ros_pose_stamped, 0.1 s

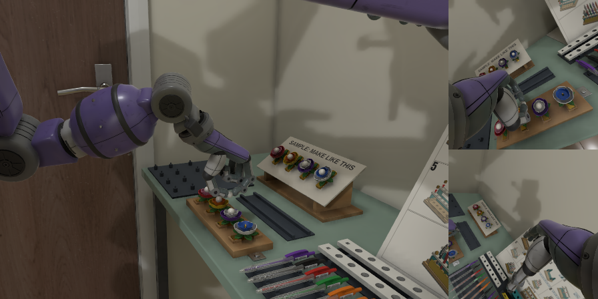R 493 -163 372, 0 0 -100, 95 30 0, 96, tips 15 -12 123, 21 106 124, 4 106 125, -13 107 122. L 461 123 51, 0 -1 -100, -100 6 0, 1, tips 18 -34 106, 19 -56 108, 6 -44 65, -10 -41 57. Base. Camera 83 -458 339, 51 82 -27, 85 -53 1
right_pose: {position: {x: 0.4932, y: -0.1628, z: 0.3719}, orientation: {x: 0.591, y: 0.807, z: -0.001, w: 0.001}}
right_gripper: {position: 0.0960}
right_thumb: {thumb_x: 0.0150, thumb_y: -0.0120, thumb_z: 0.1231}
right_index: {index_x: 0.0211, index_y: 0.1057, index_z: 0.1242}
right_middle: {middle_x: 0.0040, middle_y: 0.1062, middle_z: 0.1253}
right_ring: {ring_x: -0.0125, ring_y: 0.1067, ring_z: 0.1216}
left_pose: {position: {x: 0.4606, y: 0.1226, z: 0.0509}, orientation: {x: 0.687, y: -0.727, z: 0.003, w: 0.000}}
left_gripper: {position: 0.0014}
left_thumb: {thumb_x: 0.0178, thumb_y: -0.0339, thumb_z: 0.1064}
left_index: {index_x: 0.0191, index_y: -0.0565, index_z: 0.1080}
left_middle: {middle_x: 0.0062, middle_y: -0.0442, middle_z: 0.0647}
left_ring: {ring_x: -0.0098, ring_y: -0.0414, ring_z: 0.0575}
base: {forward: 0.0000, left: 0.0000, turn_left: 0.000}

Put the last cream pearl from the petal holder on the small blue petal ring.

right_pose: {position: {x: 0.4930, y: -0.1631, z: 0.3719}, orientation: {x: 0.591, y: 0.807, z: -0.001, w: 0.001}}
right_thumb: {thumb_x: 0.0149, thumb_y: -0.0119, thumb_z: 0.1231}
left_pose: {position: {x: 0.4500, y: 0.0798, z: 0.0497}, orientation: {x: 0.673, y: -0.740, z: 0.003, w: 0.000}}
left_gripper: {position: 0.0000}
left_thumb: {thumb_x: 0.0185, thumb_y: -0.0369, thumb_z: 0.1042}
left_index: {index_x: 0.0197, index_y: -0.0524, index_z: 0.1058}
left_middle: {middle_x: 0.0062, middle_y: -0.0442, middle_z: 0.0646}
left_ring: {ring_x: -0.0098, ring_y: -0.0410, ring_z: 0.0578}
base: {forward: 0.0000, left: 0.0001, turn_left: 0.000}
